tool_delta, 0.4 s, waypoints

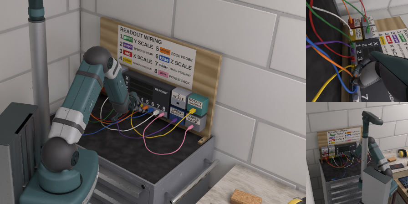R 15 1043 1844, 58 70 41, -23 -34 91, 0, tips 14 31 125, 21 44 119, 5 40 64. Base. Camera 1118, 3 48 88, 100 -6 0

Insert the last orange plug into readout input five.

R501498497500500500507t502488500i500501501m500500501 B500500500
